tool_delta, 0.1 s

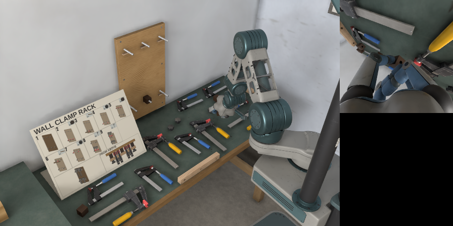R 251 1051 1379, -9 77 64, -99 0 -14, 25, tips 0 -18 157, -23 0 96, 0 25 160, 14 0 123. Base. Camera 1119, 0 61 79, 100 0 0

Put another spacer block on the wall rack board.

R477532495492500491485t500502499i500500503m500495498r503500496
